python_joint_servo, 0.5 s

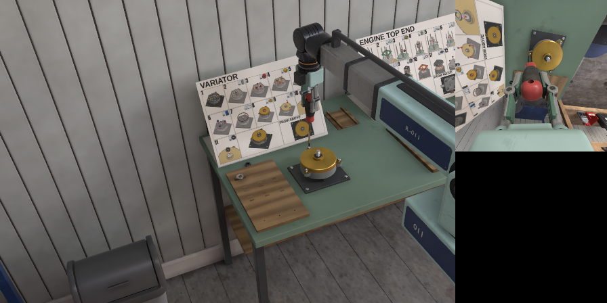R joints 84 92 104 104 0 -92 -96, 114 -663 227, 0 0 -100, -19 98 0, 32. Torso joints 673. Base. Camera 714 546 1120, -20 -76 -62, -94 33 -11
arm.servo_j([1.474, 1.607, 0.104, 0.104, 0.000, -1.611, -1.669])
arm.gripper.move(0.032)
torso.move(0.673)
base.move(0.000, 0.000, 0.000)

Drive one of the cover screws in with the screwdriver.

arm.servo_j([1.473, 1.592, 0.103, 0.103, 0.004, -1.591, -1.475])
arm.gripper.move(0.023)
